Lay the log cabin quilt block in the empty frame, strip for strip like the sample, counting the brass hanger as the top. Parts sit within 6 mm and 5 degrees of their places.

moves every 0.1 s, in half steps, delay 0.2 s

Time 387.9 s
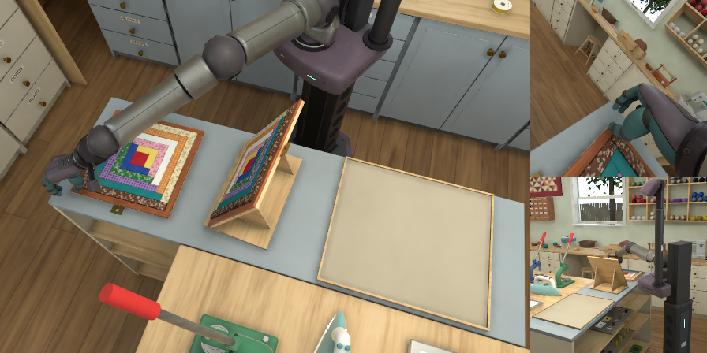C563 R364747366477597494405476482025t515527624i524567625m506567626r490540566l478540559e476674417

R505500511
R505498511
hold
hold
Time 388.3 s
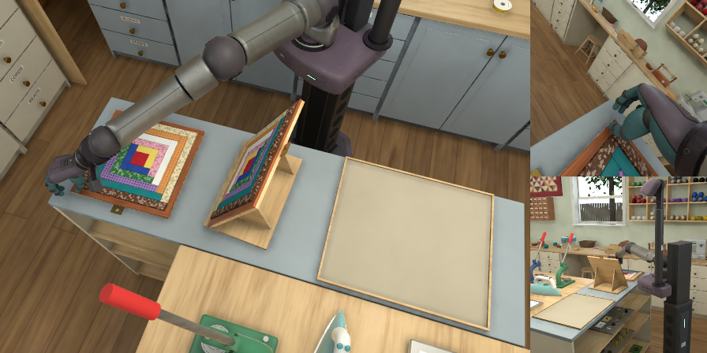C563 R365748367476597494405476482025t515527624i524567625m506567626r490540566l478540559e476674417

hold
hold
R500496500
R500492500
R500484500
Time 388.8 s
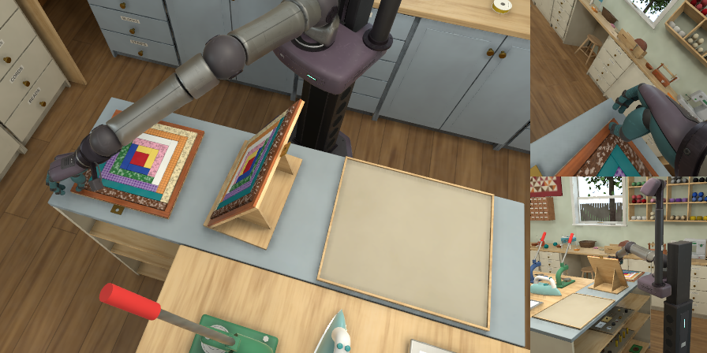C563 R365748367477597494405476482025t515527624i524567625m506567626r490540566l478540559e476673417

R502474502
R502466502
R502472502
hold
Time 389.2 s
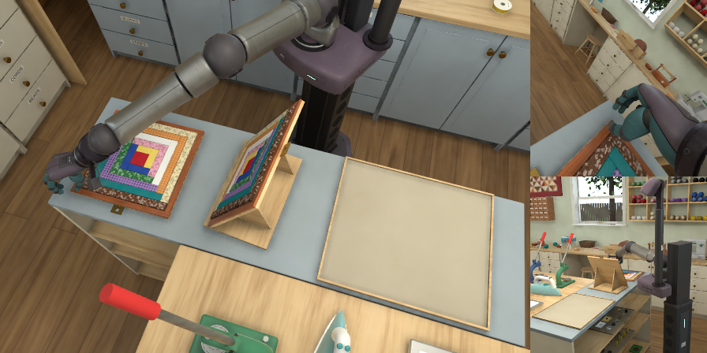C563 R365746367476597494405476482025t515527624i524567625m506567626r490540566l478540559e476672417

hold
hold
hold
R510486519500500498500t500488500i500512500m500512499
R520472538t500483500i500517500m500517499
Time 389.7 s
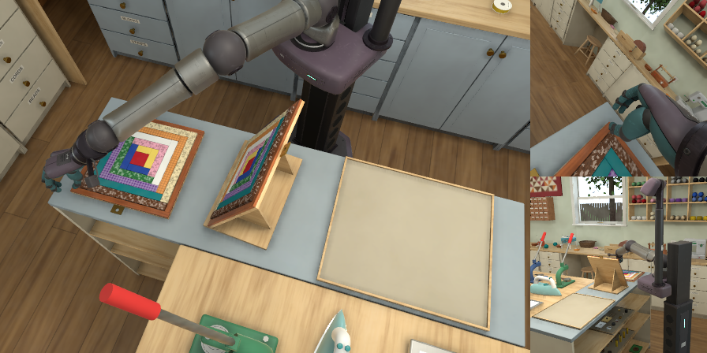C563 R365743367477597494405476482025t515527624i524567625m506567626r490540566l478540559e477670417

R535450564501500494500i500515500m500515500
R547434583503500492500
R559420603503500486500
R568414618504500482500
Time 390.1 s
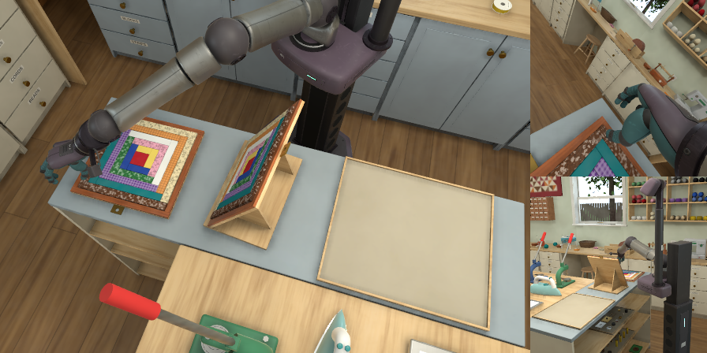C563 R368738374478597494404478482057t515511624i524583625m506583625r490540566l478540559e479662418

R573412626504500480500
R575412631504500478500
R573414628504500480500
R569420624504500480500
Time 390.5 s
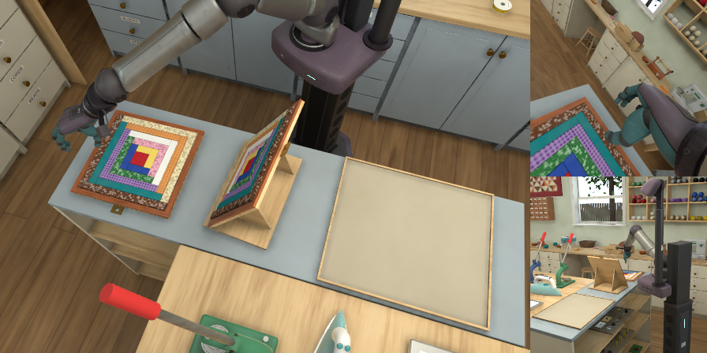C563 R379725392487599496403486482060t515510624i524584625m506585626r490540566l478540559e485638428

R563430611504498484500
R554440594503498488500
R541452573503500490500
R529464551
